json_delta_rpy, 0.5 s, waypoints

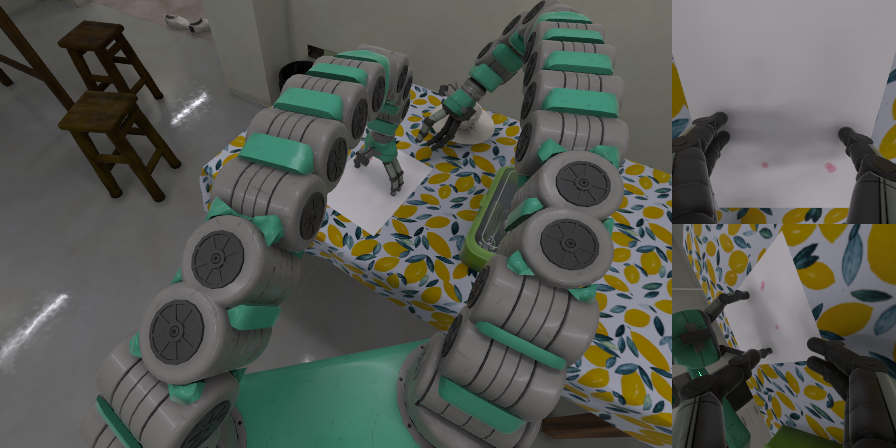R 658 -384 87, -18 62 -77, 22 -74 -64, 50, tips 0 -34 146, 12 33 147, -12 33 146. L 619 -238 15, -1 0 -100, 80 60 0, 121, tips 0 69 145, 12 -69 146, -12 -69 146. Camera 19 -13 731, 54 -10 -84, -18 -98 0

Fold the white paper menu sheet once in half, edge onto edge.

{"right": {"position": {"x": 0.0, "y": -0.1, "z": 0.0}, "thumb": {"thumb_x": 0.0, "thumb_y": -0.2, "thumb_z": 0.2}, "index": {"index_x": 0.0, "index_y": 0.1, "index_z": -0.1}, "middle": {"middle_x": 0.0, "middle_y": 0.1, "middle_z": -0.1}}, "left": {"position": {"x": -4.9, "y": 7.4, "z": -1.7}, "rotation": {"roll": -0.4, "pitch": 0.5, "yaw": -20.3}, "grip": 0.95, "thumb": {"thumb_x": 0.0, "thumb_y": -0.1, "thumb_z": 0.6}, "index": {"index_x": 0.0, "index_y": 0.5, "index_z": 0.2}, "middle": {"middle_x": 0.0, "middle_y": 0.5, "middle_z": 0.2}}}
